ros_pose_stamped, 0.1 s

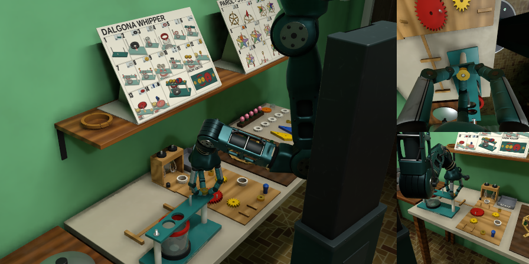R 297 83 942, 0 0 -100, -90 43 0, 23, tips 0 -17 152, 17 10 152, -19 11 152. Base. Camera -524 797 1698, 68 -57 -45, -64 -77 0
pose: {position: {x: 0.2974, y: 0.0834, z: 0.9424}, orientation: {x: 0.533, y: -0.846, z: -0.002, w: 0.001}}
gripper: {position: 0.0225}
thumb: {thumb_x: 0.0000, thumb_y: -0.0173, thumb_z: 0.1519}
index: {index_x: 0.0166, index_y: 0.0096, index_z: 0.1524}
middle: {middle_x: -0.0192, middle_y: 0.0111, middle_z: 0.1523}
base: {forward: 0.0000, left: 0.0000, turn_left: 0.000}

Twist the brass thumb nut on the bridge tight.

pose: {position: {x: 0.2982, y: 0.0828, z: 0.9414}, orientation: {x: 0.461, y: -0.887, z: -0.002, w: 0.001}}
gripper: {position: 0.0073}
thumb: {thumb_x: 0.0000, thumb_y: -0.0093, thumb_z: 0.1489}
index: {index_x: 0.0057, index_y: 0.0036, index_z: 0.1475}
middle: {middle_x: -0.0072, middle_y: 0.0041, middle_z: 0.1473}
